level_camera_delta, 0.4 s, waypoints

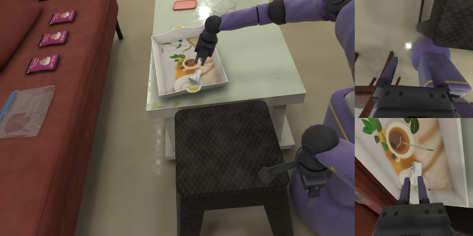R -31 759 956, -37 93 9, 90 38 -22, 16. L 192 668 338, 0 100 0, -2 0 100, 68. Camera 826, -12 74 66, 99 16 0

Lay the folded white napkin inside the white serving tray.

R498500500500500500500 L500500500500500500500
